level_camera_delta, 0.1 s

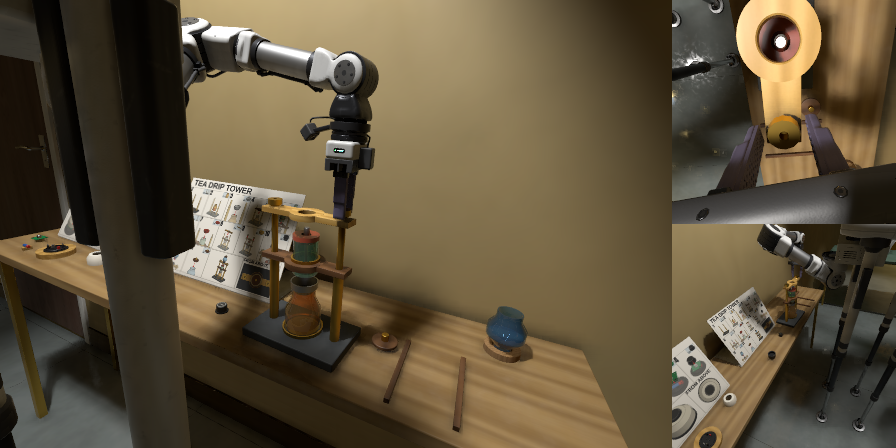R 22 133 562, -1 100 0, 29 1 96, 42. Base. Camera 432, 2 28 96, 100 -6 0

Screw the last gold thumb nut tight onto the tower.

R500500500500500499493 B500500500
